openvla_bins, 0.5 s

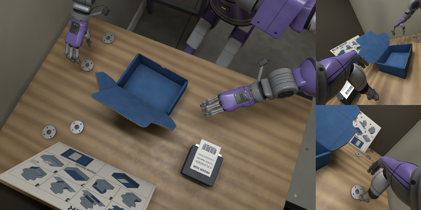R -294 -208 986, -5 41 91, -44 81 -39, 71, tips 15 4 124, 21 90 125, 4 90 125, -13 91 122. L 203 -9 866, -29 20 94, 90 -27 34, 89, tips 15 5 124, 21 -99 125, 4 -99 125, -13 -99 122. Base. Camera 1792, -1 -29 -96

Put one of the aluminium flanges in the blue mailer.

127 128 129 129 128 131 215 128 123 128 129 134 128 129 132 128 128 113 124 128 128 128 128 128 128 237 128 128 128 128 128 128 128 128 128 128 128 128 128 128 128
